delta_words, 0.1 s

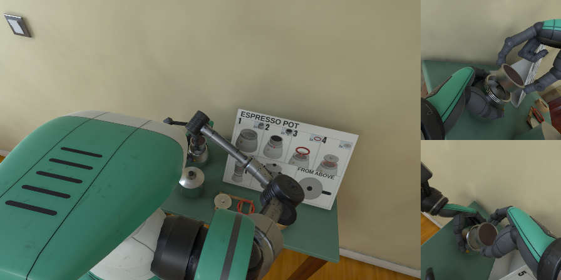R -14 752 692, 2 100 2, 11 -2 99, 61, tips 14 7 125, 25 83 126, 6 83 125, -10 41 61, -22 40 55. L -14 832 691, 77 26 -58, -61 1 -79, 78, tips 16 0 125, 21 -90 126, 4 -95 125, -12 -97 122, -28 -93 108. Base. Camera 876, 3 74 68, 100 -4 0

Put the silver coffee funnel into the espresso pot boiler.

R down 13 close 14t500503500i499499500m500498500r500499501l500500500 L right 0 tipaway 0 close 15t498475499i500509500m500507500r501505500l500501500
